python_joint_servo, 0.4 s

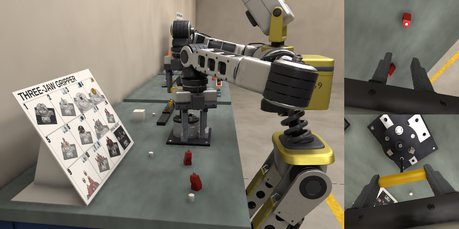R joints 101 12 -80 99 -77 100 -158, 362 16 1043, 0 0 -100, -93 38 0, 79. L joints 116 82 -104 134 -79 96 -20, 295 300 980, 0 0 -100, -95 -30 0, 36. Torso joints 380. Base. Camera 242 1135 1257, 13 -96 -26, -99 -13 0
right.servo_j([1.769, 0.213, -1.395, 1.732, -1.344, 1.751, -2.766])
right.gripper.move(0.079)
left.servo_j([2.024, 1.439, -1.818, 2.346, -1.385, 1.672, -0.355])
left.gripper.move(0.036)
torso.move(0.380)
base.move(0.000, 0.000, 0.000)

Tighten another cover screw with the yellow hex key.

right.servo_j([1.772, 0.215, -1.410, 1.736, -1.343, 1.736, -2.590])
right.gripper.move(0.069)
left.servo_j([2.024, 1.437, -1.818, 2.344, -1.384, 1.672, -0.355])
